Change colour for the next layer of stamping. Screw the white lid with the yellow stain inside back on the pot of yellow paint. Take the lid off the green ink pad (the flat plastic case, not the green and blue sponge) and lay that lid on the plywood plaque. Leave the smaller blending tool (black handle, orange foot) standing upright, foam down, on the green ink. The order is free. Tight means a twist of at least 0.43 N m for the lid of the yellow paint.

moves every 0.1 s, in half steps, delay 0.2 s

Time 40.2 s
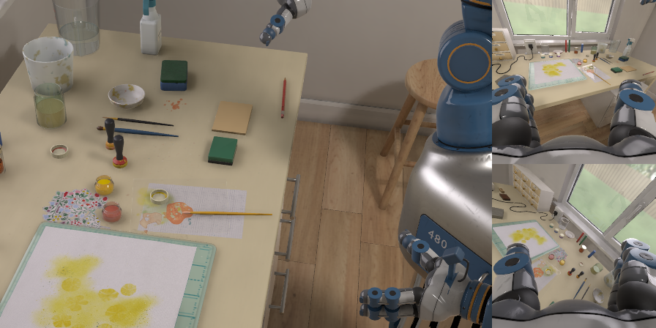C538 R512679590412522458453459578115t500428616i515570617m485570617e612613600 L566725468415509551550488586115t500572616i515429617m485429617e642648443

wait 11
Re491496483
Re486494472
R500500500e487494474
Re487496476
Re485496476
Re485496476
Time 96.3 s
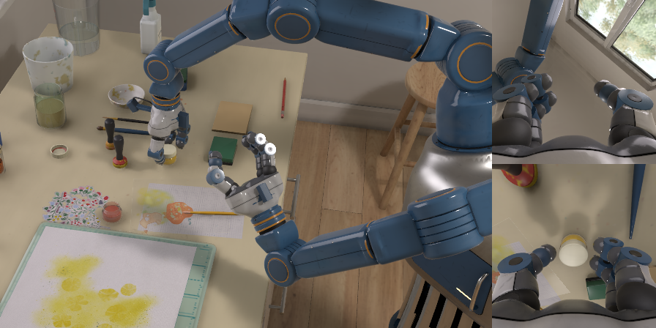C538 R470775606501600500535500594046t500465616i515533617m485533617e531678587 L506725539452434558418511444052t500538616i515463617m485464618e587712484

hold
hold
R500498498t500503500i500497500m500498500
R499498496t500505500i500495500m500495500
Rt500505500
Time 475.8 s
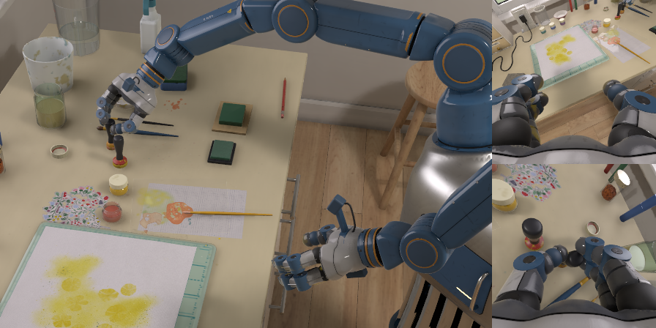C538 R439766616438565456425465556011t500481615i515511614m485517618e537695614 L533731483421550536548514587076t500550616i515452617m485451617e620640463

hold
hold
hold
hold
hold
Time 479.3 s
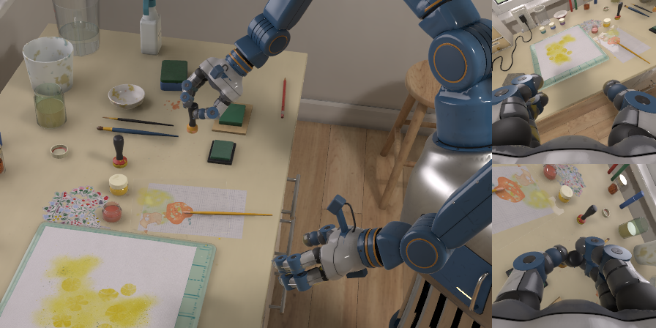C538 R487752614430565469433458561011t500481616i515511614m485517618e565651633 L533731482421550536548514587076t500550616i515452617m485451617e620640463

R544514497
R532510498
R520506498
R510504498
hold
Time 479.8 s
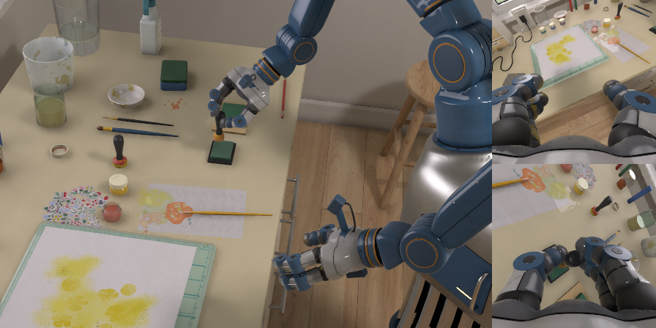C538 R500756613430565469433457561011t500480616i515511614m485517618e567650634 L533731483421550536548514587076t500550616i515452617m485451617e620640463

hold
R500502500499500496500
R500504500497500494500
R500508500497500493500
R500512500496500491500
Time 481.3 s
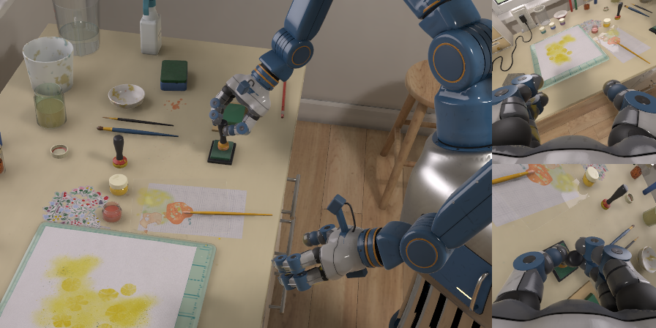C538 R501761613436569466430466562011t500480616i515511614m485517618e566653636 L533731483421550536548514587076t500550616i515452617m485451617e620640463

hold
R502502500
R502504500
R500506502
R500506502
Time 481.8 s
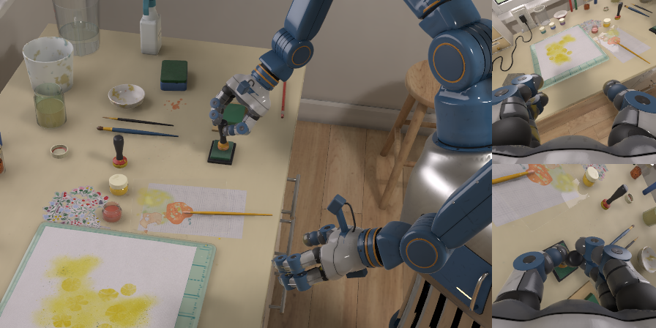C538 R501762613436569467430465562011t500480616i515511614m485517618e566653636 L533731483421550536548514587076t500550616i515452617m485451617e620640463

R502498500
R500498500
hold
hold
hold
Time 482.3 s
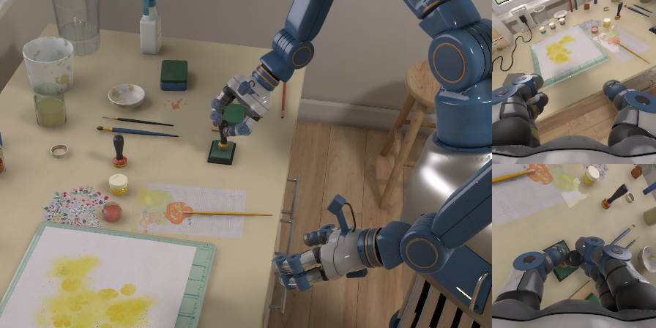C538 R501762613436569467430466562011t500480616i515511614m485517618e566653636 L533731483421550536548514587076t500550616i515452617m485451617e620640463

hold
hold
hold
hold
hold
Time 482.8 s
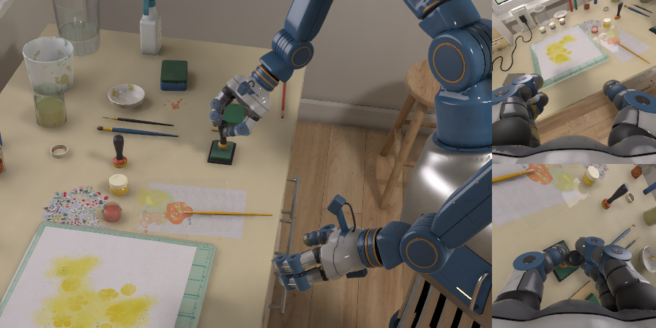C538 R501762613436569466430466562011t500480616i515511614m485517618e566653636 L533731483421550536548514587076t500550616i515452617m485451617e620640463

Rt500505498m502490495
Rt500502499m501496498
Rt500499500m500501500
Ri500501500
Rt500498500i500503500m500501500
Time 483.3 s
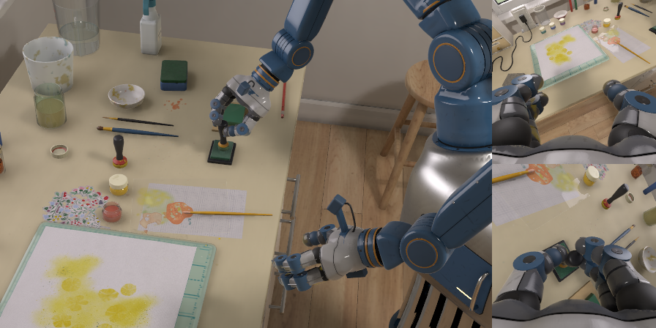C538 R501762613436569466430466562011t500480616i515511614m485517618e566653636 L533731483421550536548514587076t500550616i515452617m485451617e620640463

Rt500497500i500504500m500502499
Rt500495500i500506501m500505499
Rt500489500i500514502m500512499
Rt500485500i500518503m500515500
Rt500489500i500517502m500512500
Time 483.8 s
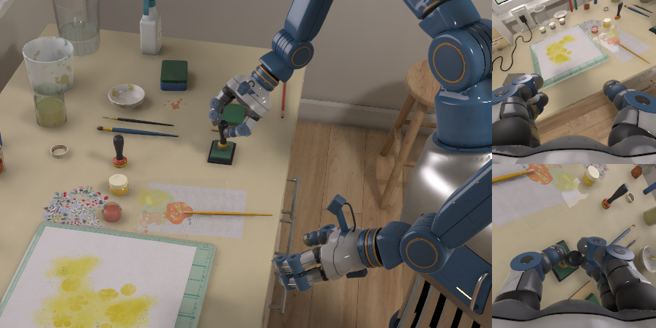C538 R501762613436569466430466562017t500477616i515514614m485520618e566653636 L533731483421550536548514587076t500550616i515452617m485451617e620640463

Rt500494500
Ri500507501
hold
hold
R502496502
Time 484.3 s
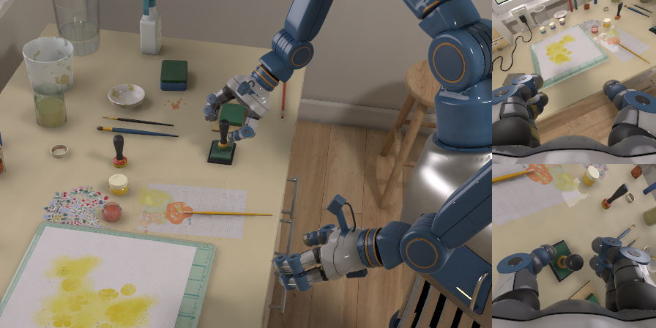C538 R501762613436569466430466562046t500464616i515532617m485534618e566653636 L533731483421550535548514587076t500550616i515452617m485451617e620640463

R502490502i500501500
R502480502
R504474501
R507466503498502500500
R507458505498504500500
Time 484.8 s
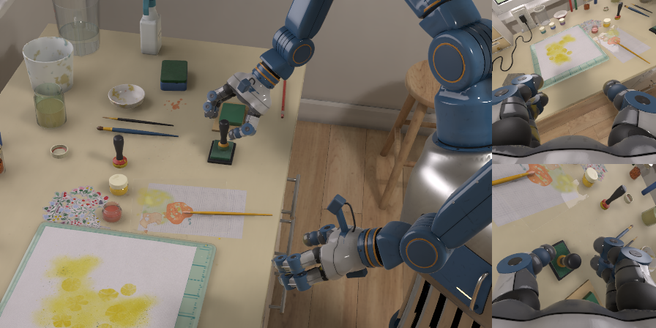C538 R501760613436569467430465562047t500464616i515534618m485535618e567652635 L533731483421550536548514587076t500550616i515452617m485451617e620640463

R510448508496506501500
R512442510492508500500
R514436511490512500500
R518436511490516500500
R518438507490514502500
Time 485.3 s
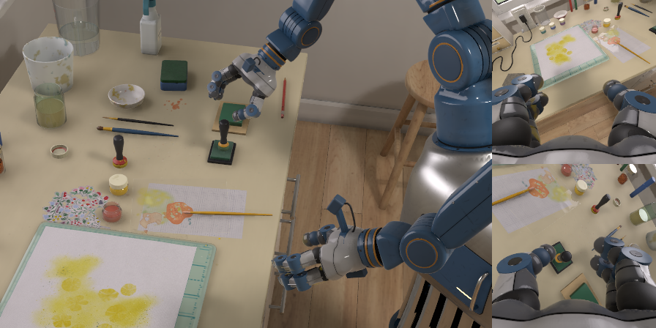C538 R504747615434568467433468567048t500464616i515534618m485535618e573641631 L533731483421550536548514587076t500550616i515452617m485451617e620640463

R517446505490512502500
R513462506492508502500
R509476504496504501500
R505490503498502500500
hold
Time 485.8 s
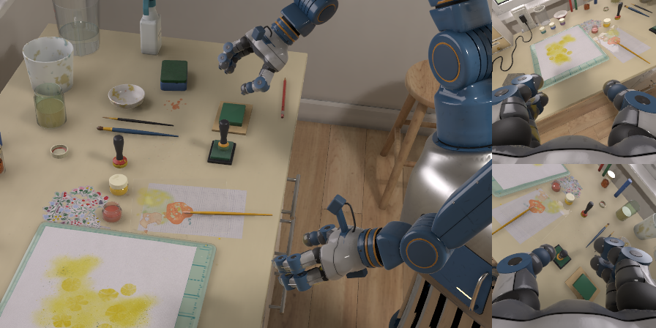C538 R508732617430565470442473577048t500464616i515534618m485535618e581629622 L533731482421550536548514587076t500550616i515452617m485451617e620640463

R500500500
hold
hold
hold
hold
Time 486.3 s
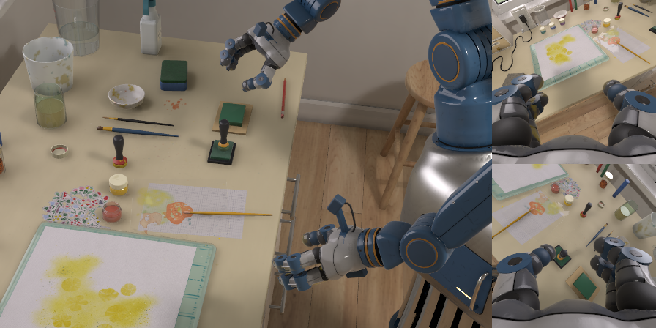C538 R509731617430564470443474578048t500464616i515534618m485535618e582628621 L533731483421550536548514587076t500550616i515452617m485451617e620640463

hold
hold
hold
hold
hold
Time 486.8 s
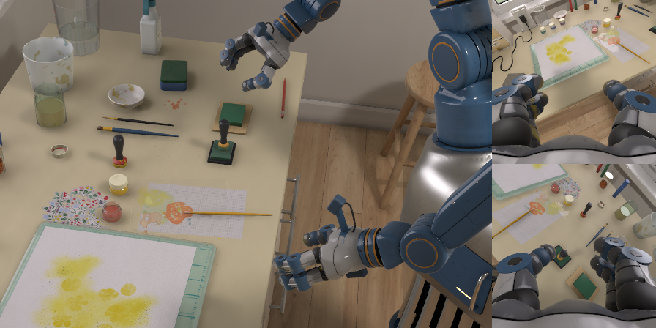C538 R509731617430564470443474578048t500464616i515534618m485535618e582628621 L533731483421550536548514587076t500550616i515452617m485451617e620640463

hold
hold
hold
hold
hold
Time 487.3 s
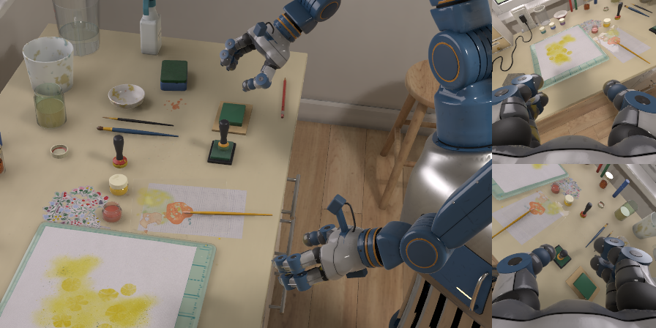C538 R509731617430564470443474578048t500464616i515534618m485535618e582628621 L533731483421550536548514587076t500550616i515452617m485451617e620640463

hold
hold
hold
hold
hold
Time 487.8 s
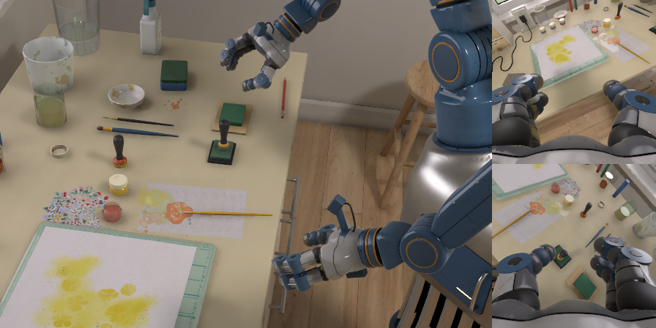C538 R509731617430564470443474578048t500464616i515534618m485535618e582628621 L533731483421550536548514587076t500550616i515452617m485451617e620640463

hold
hold
hold
hold
hold
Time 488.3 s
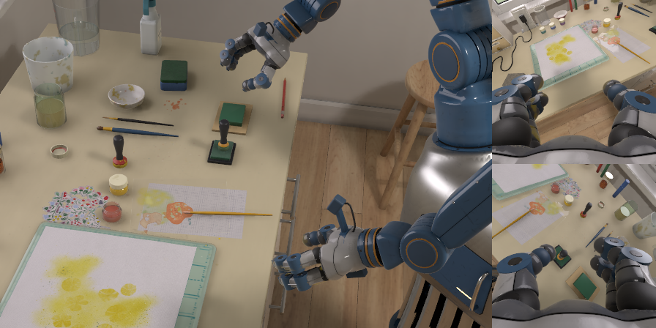C538 R509731617430564470443474578048t500464616i515534618m485535618e582628621 L533731483421550536548514587076t500550616i515452617m485451617e620640463

done
